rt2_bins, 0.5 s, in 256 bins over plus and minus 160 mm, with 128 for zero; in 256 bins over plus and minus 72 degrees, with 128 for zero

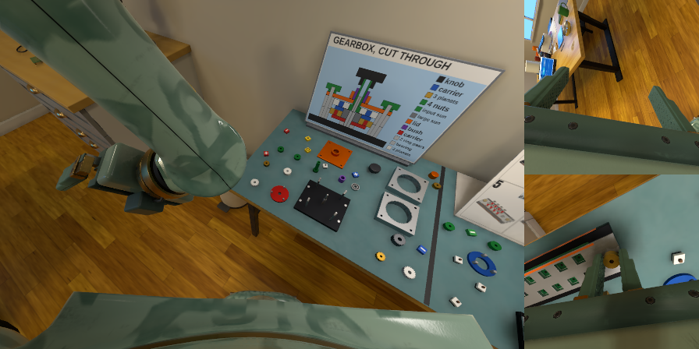R 126 -578 802, 1 0 -100, 67 74 1, 21. L 290 242 1047, 3 85 -53, 20 -52 -83, 110. Base. Camera 157 3 1311, 56 3 -83, 5 -100 0

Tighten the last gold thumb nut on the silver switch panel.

0 128 128 128 129 129 27 223 128 128 128 128 128 128 0 128 128 128
